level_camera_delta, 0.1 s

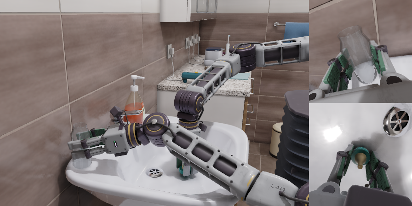R 110 501 868, 0 100 0, -37 0 93, 42. L -210 354 731, -96 25 13, 13 -1 99, 48. Camera 1246, 0 30 95, 100 0 0

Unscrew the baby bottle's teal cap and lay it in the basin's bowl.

R499507500500500500487 L501504500500500500482
